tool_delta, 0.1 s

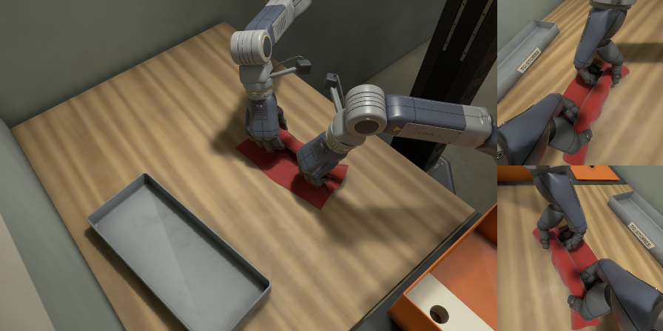R 42 726 606, 30 90 32, -14 37 -92, 20, tips 23 31 124, 21 70 127, 4 60 125, -13 55 122, -27 57 109. L 129 725 523, 30 90 31, 91 -37 20, 20, tips 22 -32 123, 20 -70 126, 4 -63 126, -12 -57 121, -28 -59 110. Base. Camera 1574, -4 81 58, 100 5 0

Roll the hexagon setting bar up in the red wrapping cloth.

R497503503490493499485t496523492i499477493m500493497r500499500l500499500 L497497503510494501485t497471488i500525493m500510496r500499500l500500500 B500500500
